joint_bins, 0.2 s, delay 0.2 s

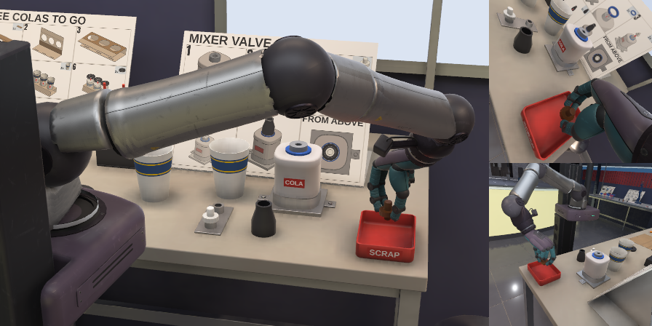R joints 77 71 50 61 -11 65 -94, 483 -395 70, 0 0 -100, 69 73 0, 23, tips 15 27 124, 23 66 125, 6 65 125, -10 42 56, -22 42 51. Torso joints 702. Base. Camera -789 -616 724, 85 33 -41, 36 -93 0

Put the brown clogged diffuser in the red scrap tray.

128 128 128 128 128 128 128 24 128 128 128 128 128 128 128 128 128 128 128 128 128 128 128 128 128 128 128
